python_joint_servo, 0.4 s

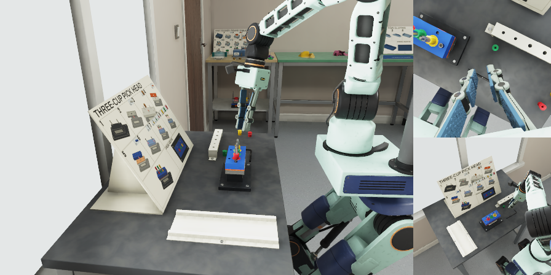R joints -79 28 -112 133 44 64 85, 356 -43 968, 17 17 -97, 61 -79 -3, 21. Torso joints 280. Camera 389 923 1314, 9 -92 -38, -100 -8 -2
arm.servo_j([-1.376, 0.483, -1.952, 2.315, 0.776, 1.119, 1.487])
arm.gripper.move(0.021)
torso.move(0.280)

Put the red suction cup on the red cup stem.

arm.servo_j([-1.090, 0.520, -1.878, 2.413, 0.896, 0.919, 1.715])
arm.gripper.move(0.026)
